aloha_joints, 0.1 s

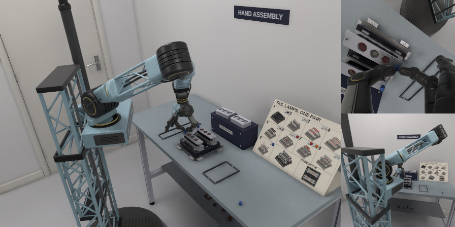R joints 40 61 72 140 -83 57 -55, 453 137 100, 1 0 -100, -85 53 0, 6, tips 0 -18 158, 30 103 172, 0 12 160, -30 103 173. Torso joints 603. Base. Camera 405 -1268 936, -1 89 -46, 99 -4 -10
[0.700, 1.062, 1.255, 2.436, -1.447, 0.991, -0.967, 0.04, 0.000, -0.018, 0.158, 0.030, 0.103, 0.172, 0.000, 0.012, 0.160, -0.030, 0.103, 0.173, 0.603, 0.000, 0.000, 0.000]

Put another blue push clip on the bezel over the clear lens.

[0.701, 1.059, 1.259, 2.436, -1.442, 0.991, -0.969, 0.00, 0.000, -0.014, 0.156, 0.030, 0.103, 0.172, 0.000, 0.007, 0.158, -0.030, 0.103, 0.173, 0.604, 0.000, 0.000, 0.000]
